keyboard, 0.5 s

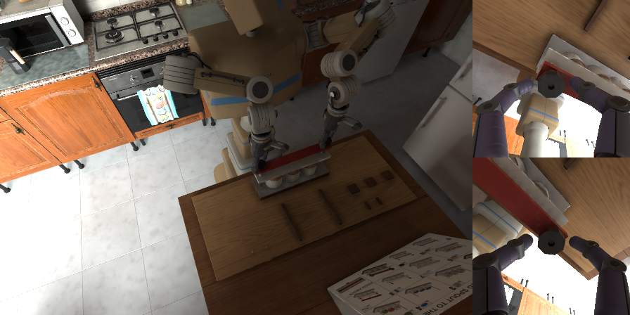R 31 765 503, 0 100 0, -45 0 -89, 46, tips 0 -32 146, 0 31 146. L 272 764 591, 0 100 0, -62 0 -78, 46, tips 0 31 146, 0 -31 146. Base. Camera 963, -6 82 57, 100 7 0

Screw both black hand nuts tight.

R> e6 L> d1 w1 q56
